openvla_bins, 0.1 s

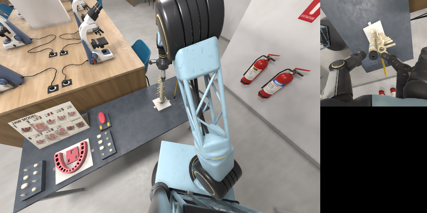R 21 -243 872, 0 55 84, -4 -83 55, 41, tips 0 -33 176, 30 125 157, 0 31 178, -30 125 157. Camera 997, 0 -54 -84

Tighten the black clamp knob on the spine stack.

128 128 128 128 109 98 68 128 128 128 128 128 128 128 128 128 128 128 128
